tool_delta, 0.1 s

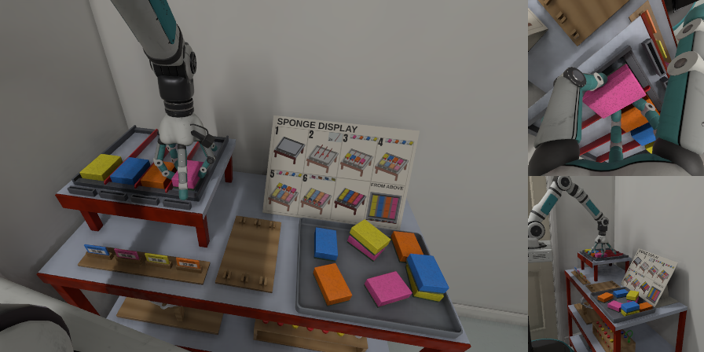R -171 394 505, -1 100 -9, -99 0 13, 54, tips 0 -34 147, 111 -36 131, 21 29 147, -20 29 147, -111 -36 131. Base. Camera 596, 3 62 78, 100 -5 0

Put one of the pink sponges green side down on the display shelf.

R500500504500500499498t500501500i500500500m499500500r500500500l500500500 B500500500
